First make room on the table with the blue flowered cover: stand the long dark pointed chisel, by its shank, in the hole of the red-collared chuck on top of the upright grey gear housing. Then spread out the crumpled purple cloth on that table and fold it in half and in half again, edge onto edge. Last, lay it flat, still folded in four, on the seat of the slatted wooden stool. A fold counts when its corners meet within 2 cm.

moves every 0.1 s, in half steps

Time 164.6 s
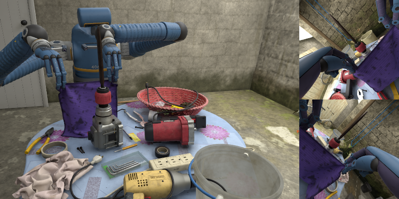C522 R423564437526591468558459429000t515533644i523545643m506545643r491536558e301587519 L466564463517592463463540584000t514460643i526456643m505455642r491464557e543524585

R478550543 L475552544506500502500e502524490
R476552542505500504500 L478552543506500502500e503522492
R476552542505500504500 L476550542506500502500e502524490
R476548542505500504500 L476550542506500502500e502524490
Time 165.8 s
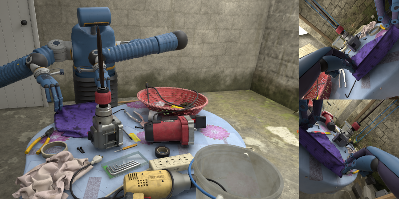C522 R406599464522594473559465428000t515533644i523545643m506545643r491536558e273603536 L449599490514594469462534586000t514460643i526456643m505455642r491464557e544536581

R480542537505500504500 L478542537506500502500e493522485
R482532532508500507500 L482532532507500505500e492524487
R486526527508500507500 L486526527509500505500e495522490
R491516520507500505500 L491518520509500503500
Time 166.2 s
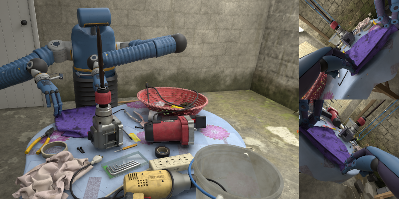C522 R403607471519595477561470426000t515533644i523545643m506545643r491536558e268605539 L445607497512595473462530587000t514460643i526456643m505455642r491464557e543539579

R495508515505500504500 L493508514508500503500
hold
R501500503501500503500 L501500503
hold
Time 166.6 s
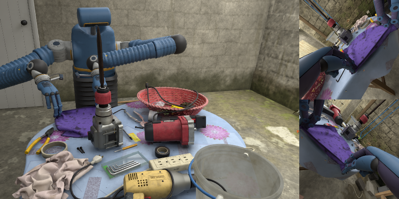C522 R401610473517596479561473425000t515533644i523545643m506545643r491536558e268605540 L444610499511597477461526589000t514460643i526456643m505455642r491464557e542540578

R501494503
hold
hold
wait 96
R500494506 L499496508
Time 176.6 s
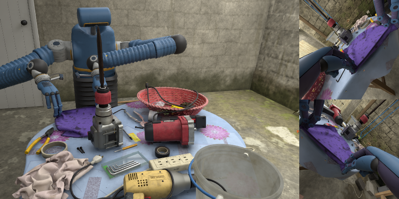C522 R401610473516597480561474425000t515533644i523545643m506545643r491536558e268604540 L444610499511597477461525589000t514460643i526456643m505455642r491464557e542540578

R498492512 L499492515
R497488520 L497488520
R496486528 L497486526
R497488533 L495488530e501492503
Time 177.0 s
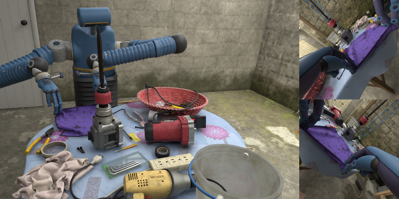C522 R400608477516596479561474425000t515533644i523545643m506545643r491536558e266604541 L443608503511597477461526589000t514460643i526456643m505455642r491464557e543540579

R496490535 L494490534
R494492534 L494492534
R494500534 L496500535
R495502532 L497502533
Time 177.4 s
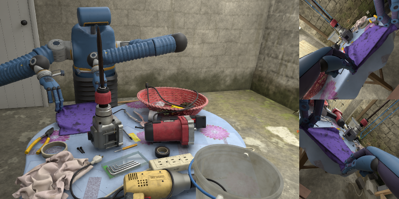C522 R399607483516596479561474425000t515533644i523545643m506545643r491536558e264603543 L442607509511597477461526589000t514460643i526456643m505455642r491464557e544538580

R497500531 L495502530
R498500523 L496502524
R498500516 L498500516e497498497
L498498510e497496497
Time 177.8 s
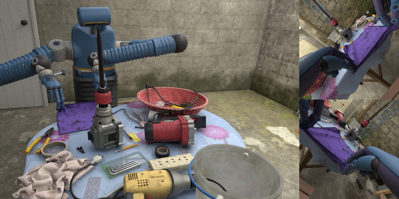C522 R398608488516596479561474425000t515533644i523545643m506545643r491536558e262604544 L441609514511597477461526589000t514460643i526456643m505455642r491464557e544538580

Le497504497
R501494503
hold
hold
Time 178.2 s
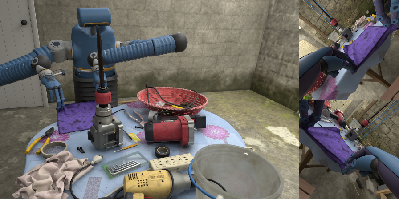C522 R398609489516596480561474425000t515533644i523545643m506545643r491536558e262604544 L441609515511597477461526589000t514460643i526456643m505455642r491464557e544538580

hold
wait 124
R503488497e504494495 L503488497
R505478491502500501500 L506478489502498501500
R511462483506502502500 L509464480503498503500
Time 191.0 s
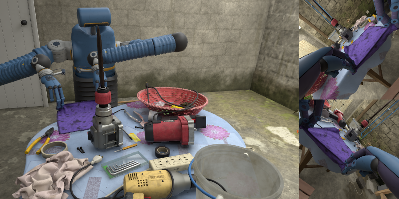C522 R399607488516597480561474425000t514533644i523545643m506545643r491536558e263602543 L441607514511597478461525589000t514460643i526456643m505455642r491464557e544537580

R513452475507504505500 L513454471503498503500
R519444466506504506500 L521446459505496504500e503482510
R521442461508504507500 L521442452507496505500
R523444455510504508500 L524444447509496505500
